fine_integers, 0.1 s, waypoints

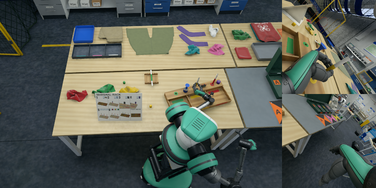R 451 -168 256, 0 0 -100, 100 0 0, 96, tips 15 -12 123, 21 106 124, 4 106 125, -13 107 122, -28 104 102. L 431 535 140, 26 97 0, 97 -26 -1, 9, tips 15 -35 123, 23 -58 125, 6 -59 125, -10 -40 60, -21 -40 54. Base. Camera -443 -362 1725, 17 51 -84, 95 -31 0
45081,-16778,25614,22218,22206,-1,9600,1495,-1195,12309,2111,10565,12424,395,10619,12530,-1255,10669,12163,-2815,10436,10223,43085,53461,13963,-14006,-10632,-13883,852,1519,-3485,12335,2338,-5814,12469,643,-5861,12472,-967,-3976,6008,-2082,-3966,5436,0,0,0

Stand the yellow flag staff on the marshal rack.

45076,-16778,25621,22216,22212,-1,9600,1493,-1193,12310,2112,10562,12425,394,10616,12531,-1256,10666,12164,-2816,10434,10224,42955,53317,13929,-14080,-10565,-13776,0,1719,-5133,11736,2228,-4962,12170,524,-4869,12041,-973,-3982,5872,-2066,-3984,5285,3,-2,1
